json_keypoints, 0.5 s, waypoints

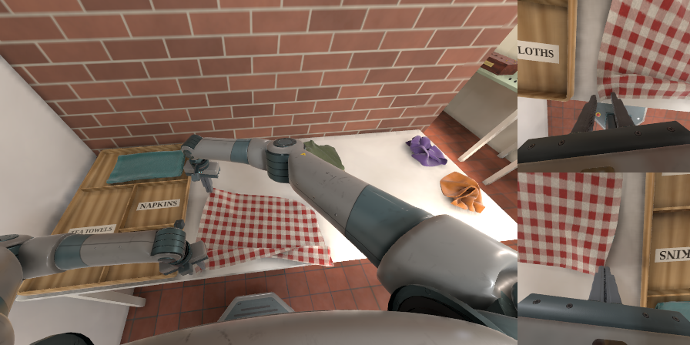R 632 160 870, 0 0 -100, 21 98 0, 2. L 314 197 836, 0 -1 -100, 26 -97 1, 34. Base. Head -7 51. Camera 132 -6 1577, 63 -7 -78, -11 -99 0
{"right": {"points": [631.7, 160.5, 989.6, 629.4, 149.7, 869.6, 633.9, 171.2, 869.6]}, "left": {"points": [313.5, 198.3, 956.1, 320.7, 171.3, 836.3, 306.7, 223.4, 835.8]}, "base": [0.0, 0.0, 0.000], "head": [-0.114, 0.884]}

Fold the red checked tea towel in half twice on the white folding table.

{"right": {"points": [631.8, 160.3, 989.5, 629.1, 148.2, 869.5, 634.2, 172.3, 869.5]}, "left": {"points": [315.4, 199.2, 927.7, 322.8, 171.8, 808.0, 308.8, 224.0, 807.4]}}
